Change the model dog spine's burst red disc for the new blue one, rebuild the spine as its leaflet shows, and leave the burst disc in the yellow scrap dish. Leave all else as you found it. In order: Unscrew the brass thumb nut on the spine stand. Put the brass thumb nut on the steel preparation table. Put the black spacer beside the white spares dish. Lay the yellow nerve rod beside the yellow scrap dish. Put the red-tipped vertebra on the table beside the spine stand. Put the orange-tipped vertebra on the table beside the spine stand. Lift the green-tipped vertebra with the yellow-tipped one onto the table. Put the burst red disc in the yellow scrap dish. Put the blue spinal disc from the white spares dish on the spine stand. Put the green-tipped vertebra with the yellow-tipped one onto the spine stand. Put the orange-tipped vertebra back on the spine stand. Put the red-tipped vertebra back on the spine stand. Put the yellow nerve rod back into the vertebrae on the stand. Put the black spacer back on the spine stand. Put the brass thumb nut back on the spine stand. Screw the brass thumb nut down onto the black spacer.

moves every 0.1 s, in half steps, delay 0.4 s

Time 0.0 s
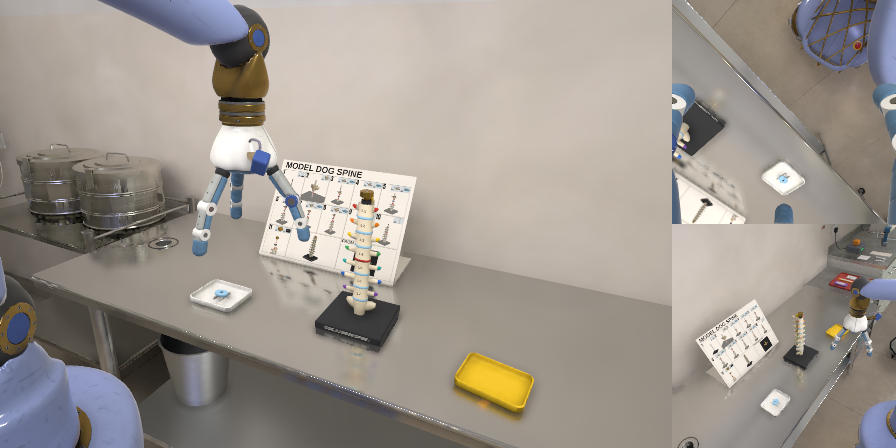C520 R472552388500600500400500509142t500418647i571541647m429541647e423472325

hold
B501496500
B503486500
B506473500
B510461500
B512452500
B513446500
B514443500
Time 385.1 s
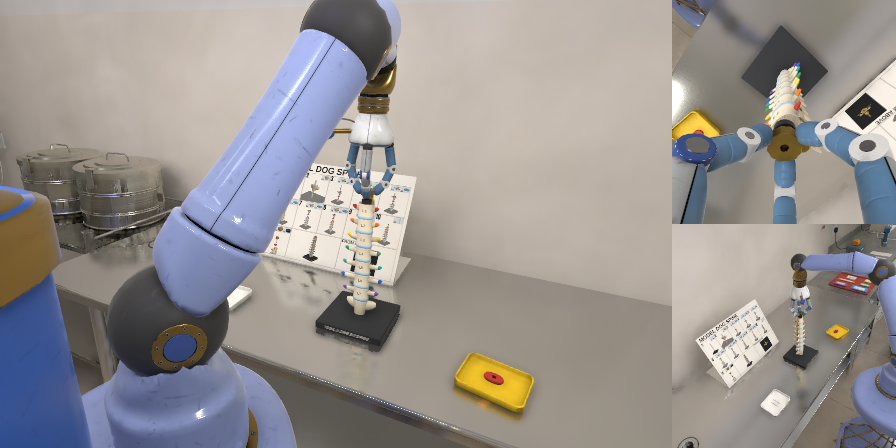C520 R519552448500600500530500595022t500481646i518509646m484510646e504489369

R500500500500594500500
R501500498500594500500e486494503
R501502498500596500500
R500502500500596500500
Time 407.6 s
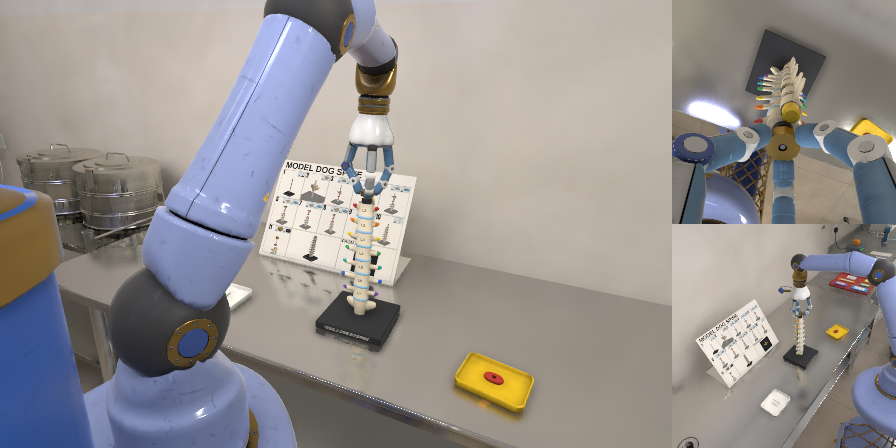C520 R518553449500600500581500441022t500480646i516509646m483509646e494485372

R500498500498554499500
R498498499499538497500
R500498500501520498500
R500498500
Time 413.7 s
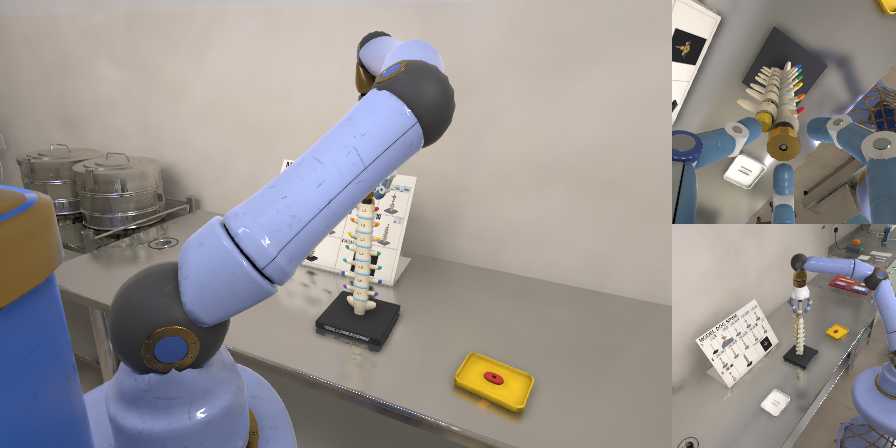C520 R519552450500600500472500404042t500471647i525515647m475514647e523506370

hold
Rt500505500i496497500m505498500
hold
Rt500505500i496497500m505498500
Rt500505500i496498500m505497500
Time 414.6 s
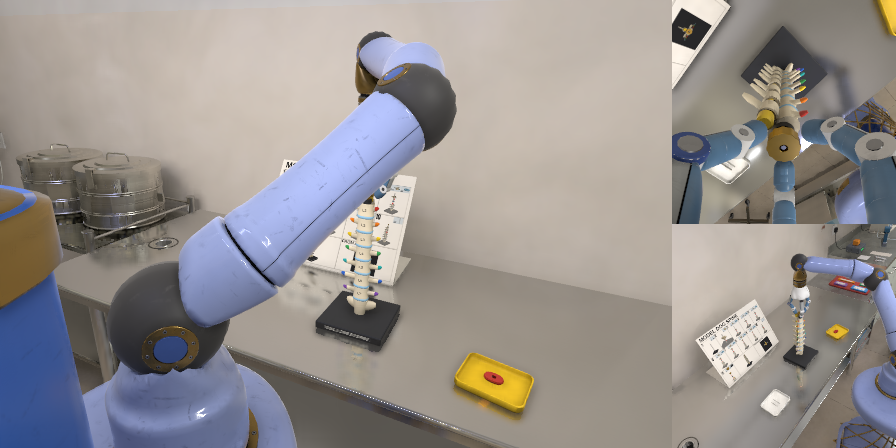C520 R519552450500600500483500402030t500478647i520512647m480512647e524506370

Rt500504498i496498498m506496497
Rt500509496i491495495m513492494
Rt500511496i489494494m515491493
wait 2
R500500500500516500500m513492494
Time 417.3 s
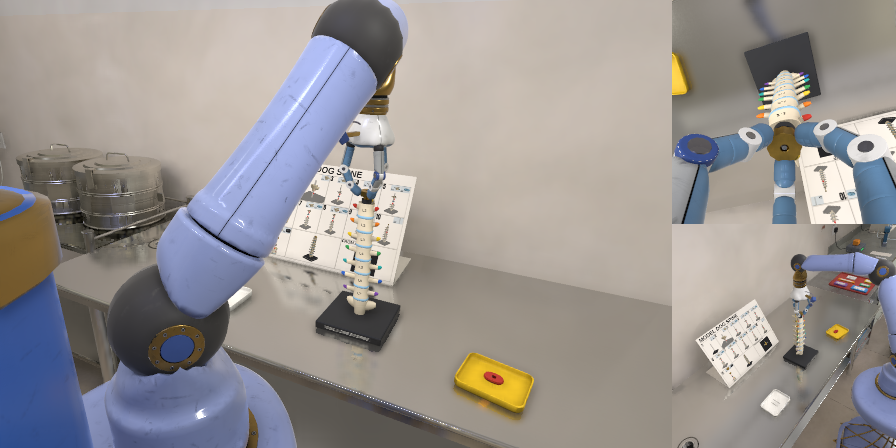C520 R519553448500600500483500599022t500482646i517509646m484510647e507491369

R503500499500596500500e484492502
R503500499500596500500
R501500498500596500500
R500500500501596498500
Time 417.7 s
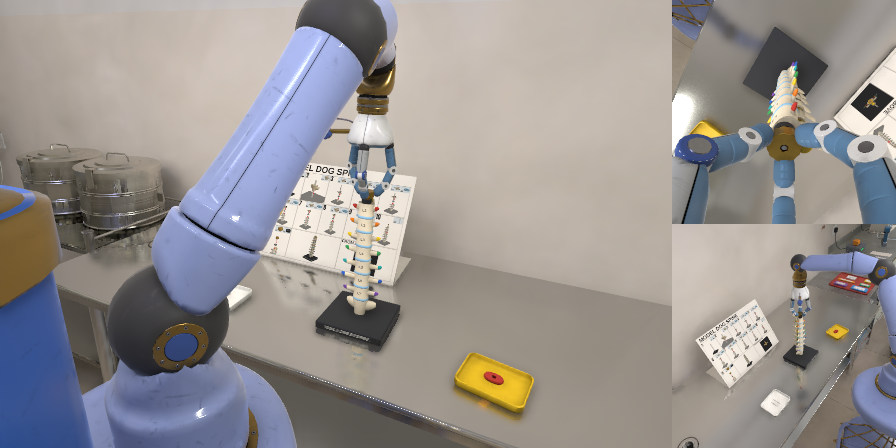C520 R519553448500600500550500587022t500482646i516509646m483510647e502488370

R500500500501598498500e486494503
R500500500500596500500
R501502498500592500500
R500502500500584500500
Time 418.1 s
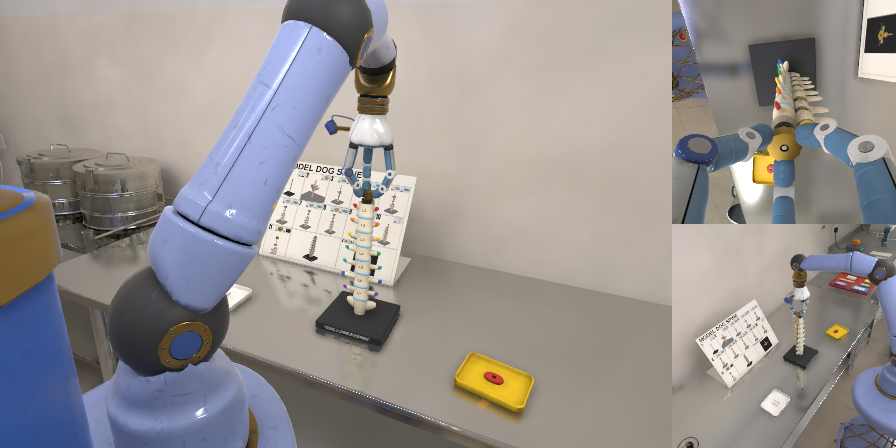C520 R518553449500600500590500543022t500482646i516509646m483510647e499487370

R501500498500566500500
R501502498500546500500
R501502498500524500500
hold
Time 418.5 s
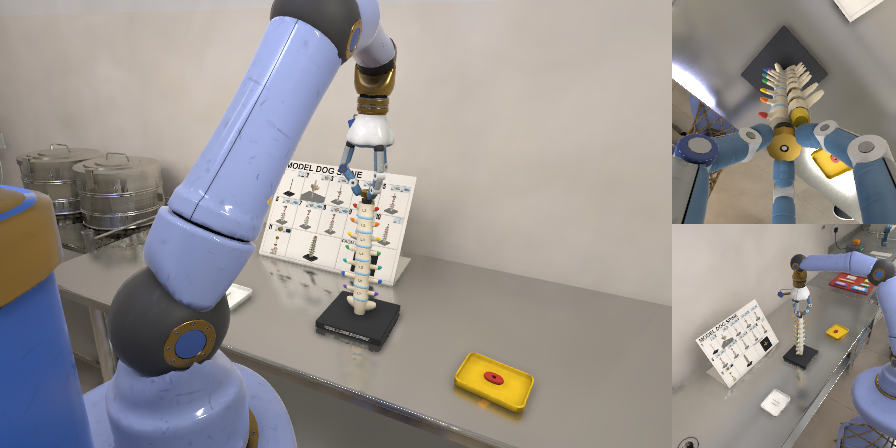C520 R518553449500600500595500469022t500482646i516510646m483510647e495486372

hold
R501500498500512500500
R501500498500528500500i484491492m517489491
R501502498500544500500
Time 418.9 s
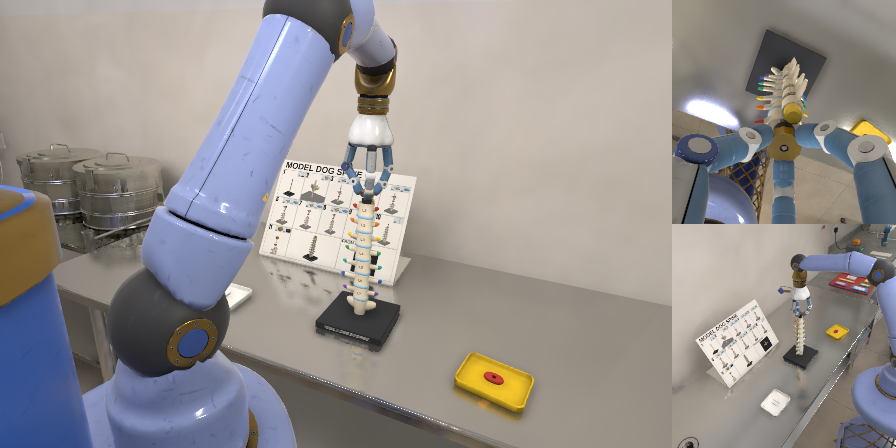C520 R518553450500600500586500450022t500482646i516509646m483509647e494485372

R501502498498554499500
R500500500498560499500
R500500500500562500500e496498500
R498502499501562498500
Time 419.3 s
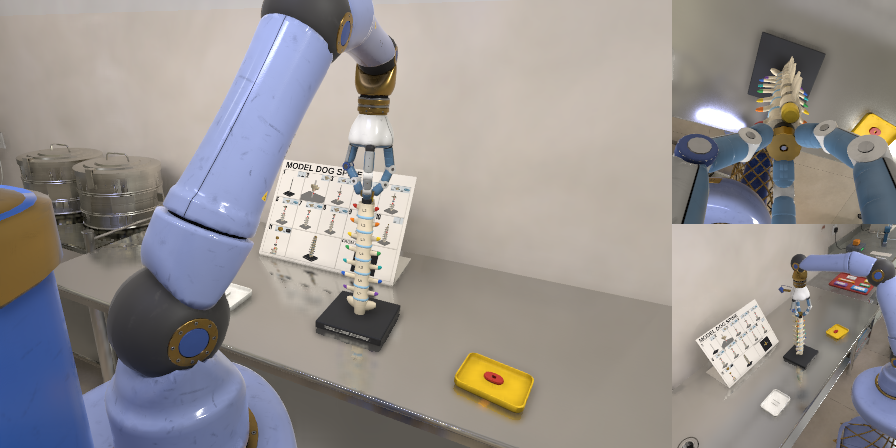C520 R518553450500600500576500435022t500481647i516509646m483509647e493485372

R500502500500560500500
R500500500500562500500
R500502500500560500500
R500502500500550500500
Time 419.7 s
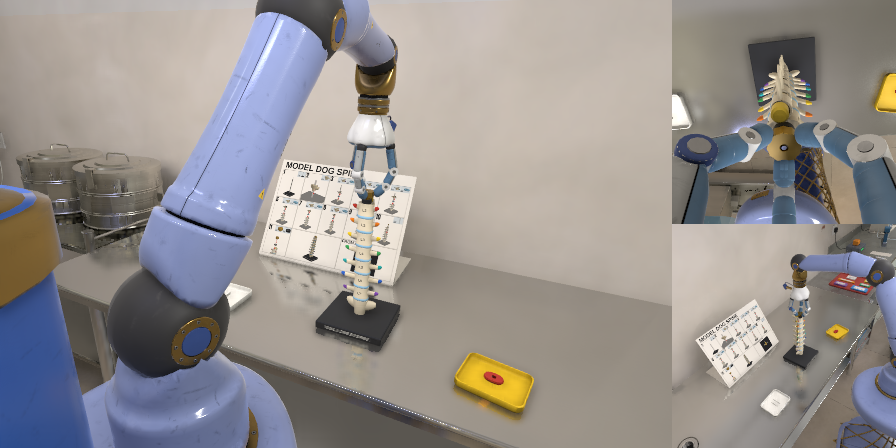C520 R519553450500600500541500409022t500481647i516509646m484509647e492485373

R500502500500538500500
R500502500500520500500
hold
hold
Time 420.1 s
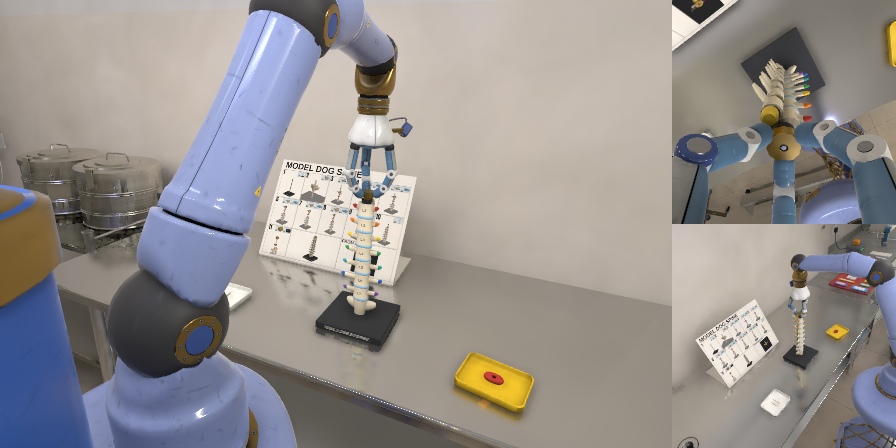C520 R519553450500600500500500400022t500481647i516509646m484510647e490484373

Rt500511496i487494494m512492494
Rt500504498i496498498m504497498
R500500500t500499500i501500500m499500500
Rt500499500i501501500m499501500
R500502500500500500500t500498500i501501500m499501500
Rt500498500i502501500m498501500
R500500500t500495500i505503500m495503500
Rt500493500i507504500m493504500
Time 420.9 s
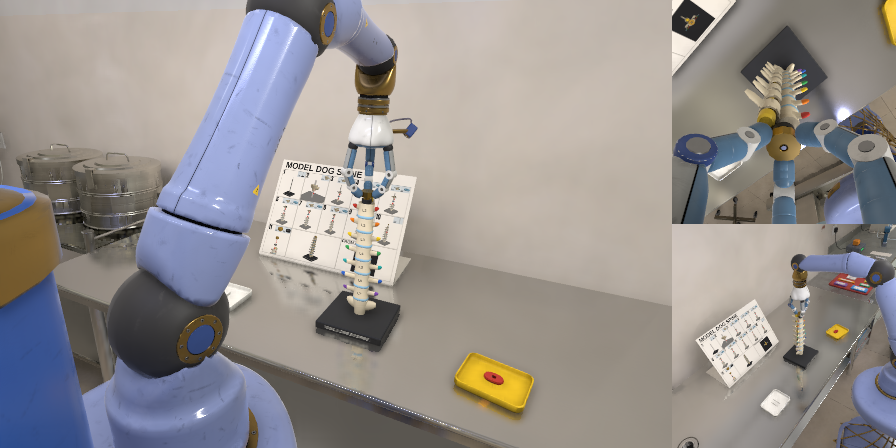C520 R519553450500600500491500400025t500480647i518509647m482510647e489484373

hold
Ri503502500
hold
Rm500500499
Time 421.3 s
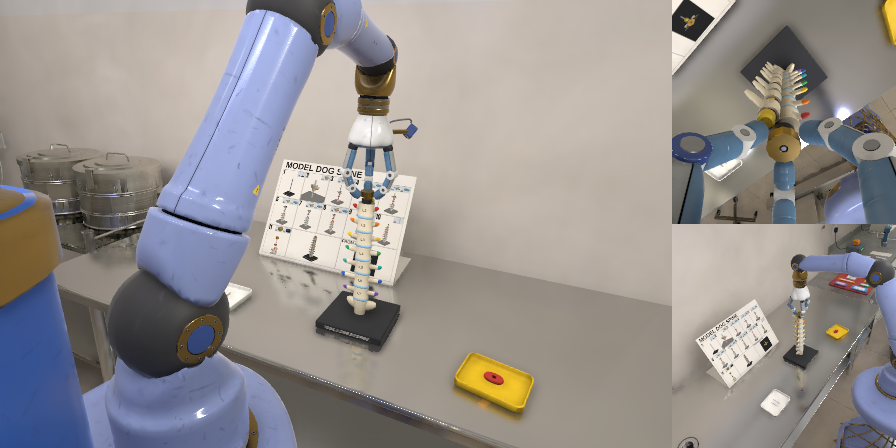C520 R519553450500600500491500400033t500476647i521511646m479512647e489484373

R500500500500494500500
R500498500500470500500
R500498500500442500500e513504495
R500498500500420500500
R500500500500406500500
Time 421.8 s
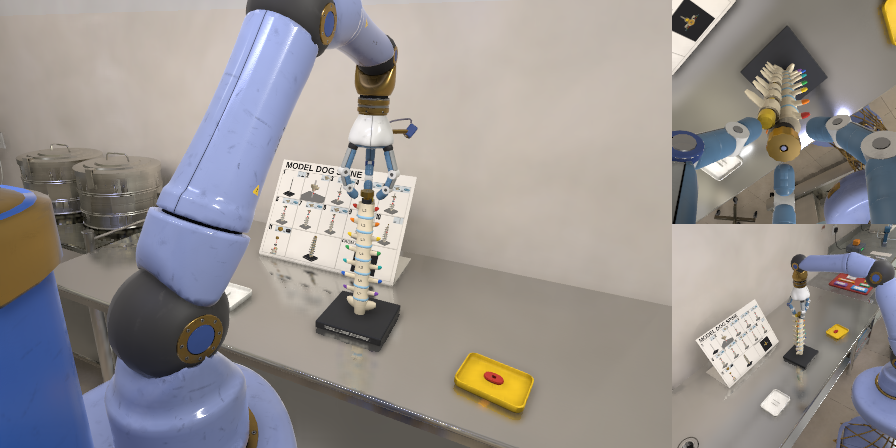C520 R519553450500600500491500400042t500471647i525514647m475515647e489484373

R500500500500400500500
R500500500500398500500
R500498500500398500500e518504493
R500500500500400500500
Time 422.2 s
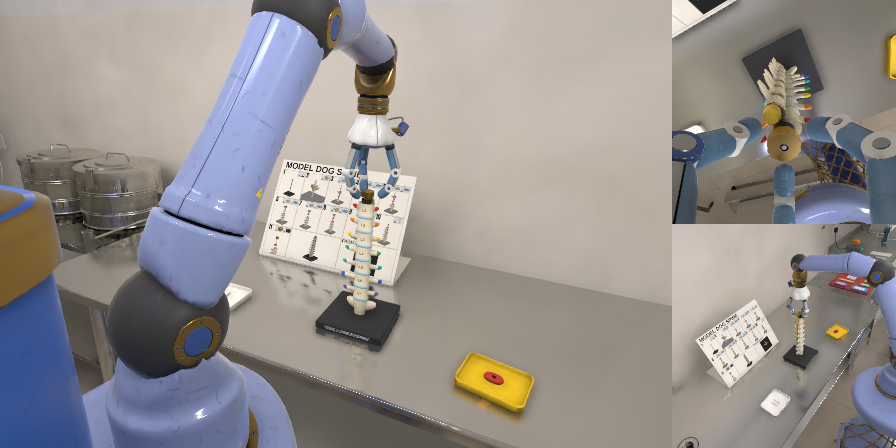C520 R519553450500600500527500404042t500471647i525514647m475515646e491485373

R501500498500400500500
R498500499500398500500
R498500499500398500500
R500500500500400500500e522508494
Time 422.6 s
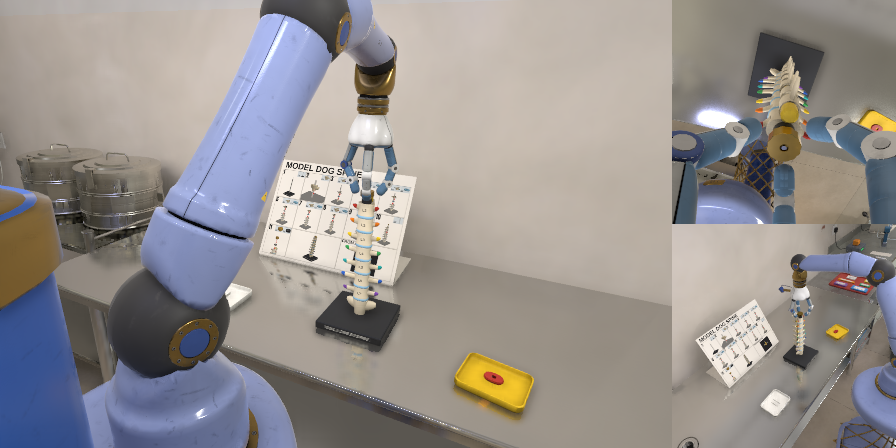C520 R518553450501600500584499446042t500471647i525514647m475515646e494485372

R502500501500410500500
R503500499500426500500
R500500500499456502500
R498500499
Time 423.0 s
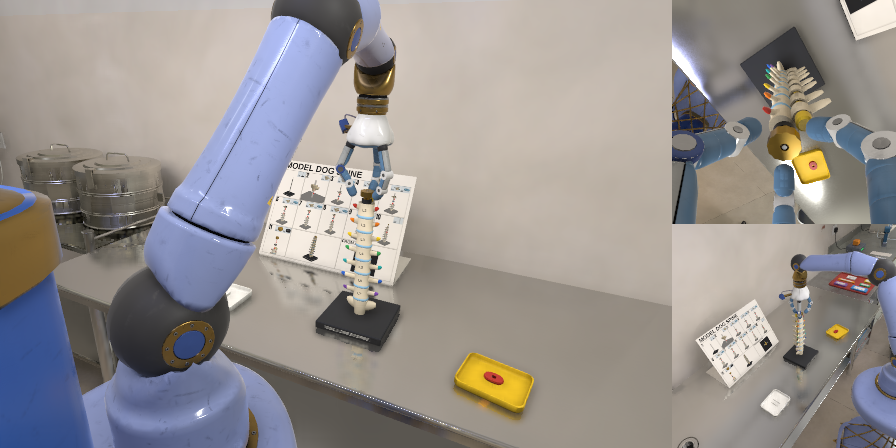C520 R518553449501600500597499525042t500471647i525514647m475515646e498486370

hold
hold
Rt500504499i498499500m502499500
Rt500506499i496498500m504498500
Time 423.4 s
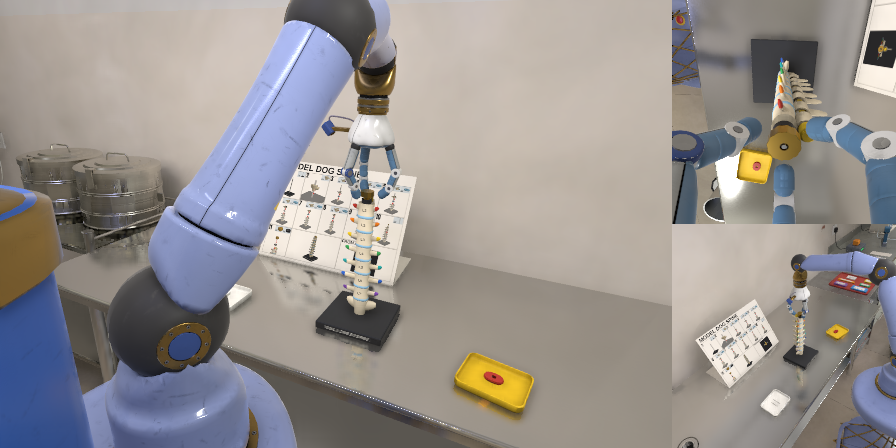C520 R518553449500600501576500564042t500471647i525514647m475515646e500487370

Rt500505500i496498500
Rt500504500i496498500m504498500
Rt500504500i496498500m503498500
Rt500505500i496498500m503498500
Rt500504500i496498500m504498500
